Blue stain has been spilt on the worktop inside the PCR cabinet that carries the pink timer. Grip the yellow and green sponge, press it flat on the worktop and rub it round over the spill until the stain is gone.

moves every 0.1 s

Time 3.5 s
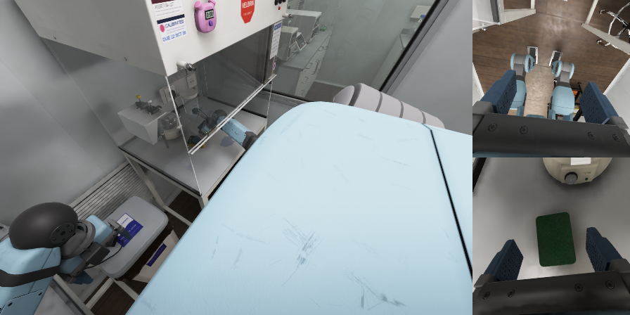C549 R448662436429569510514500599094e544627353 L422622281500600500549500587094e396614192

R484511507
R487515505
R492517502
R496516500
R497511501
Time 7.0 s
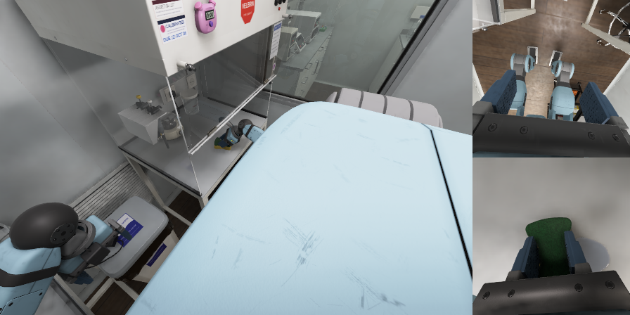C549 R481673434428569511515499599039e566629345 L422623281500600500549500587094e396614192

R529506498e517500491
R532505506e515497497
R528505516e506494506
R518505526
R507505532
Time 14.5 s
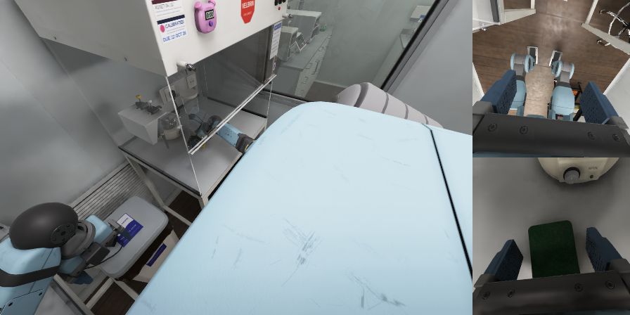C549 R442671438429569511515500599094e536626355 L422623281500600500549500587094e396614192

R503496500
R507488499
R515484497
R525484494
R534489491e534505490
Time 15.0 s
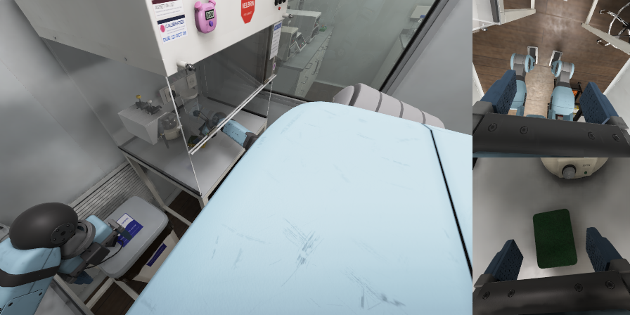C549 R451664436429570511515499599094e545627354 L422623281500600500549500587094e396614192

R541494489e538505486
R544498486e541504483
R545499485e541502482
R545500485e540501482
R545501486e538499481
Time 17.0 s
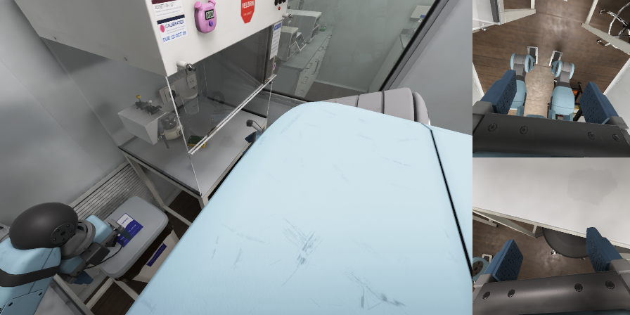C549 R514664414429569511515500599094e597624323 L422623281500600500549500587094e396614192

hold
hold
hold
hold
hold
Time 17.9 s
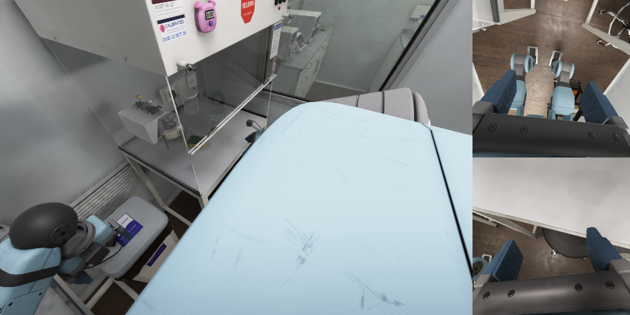C549 R514664414429569511515500599094e597624323 L422623281500600500549500587094e396614192

done
